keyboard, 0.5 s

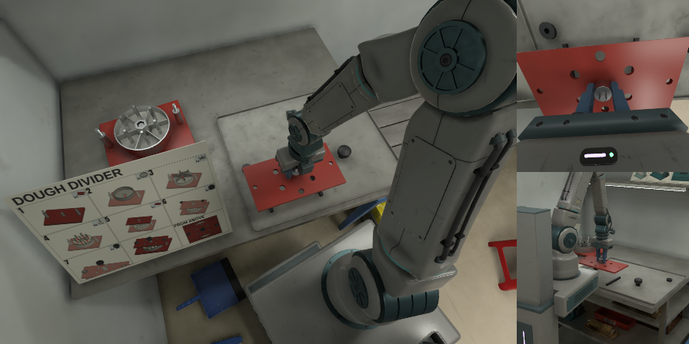R 115 699 336, 0 100 0, 94 0 34, 28. Base. Camera 809, 2 90 43, 100 -2 0

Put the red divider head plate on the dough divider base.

> a2 r33 w4 x27
